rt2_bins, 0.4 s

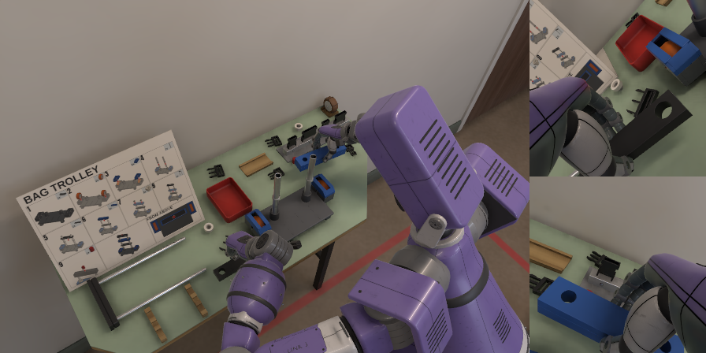R 513 -269 84, 8 19 -98, 93 -36 0, 32, tips 15 23 124, 23 70 125, 6 70 125, -10 42 57. L 464 184 77, 6 20 -98, -96 27 0, 26, tips 15 -27 124, 23 -68 125, 7 -68 125, -10 -42 57. Base. Camera 59 634 1223, 37 -49 -79, -77 -63 3

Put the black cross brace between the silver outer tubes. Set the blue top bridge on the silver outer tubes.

0 130 128 198 128 128 128 210 128 128 128 128 128 128 128 128 128 128 129 127 131 91 189 128 128 128 225 128 128 128 128 128 128 128 128 128 128 127 127 128 128 128
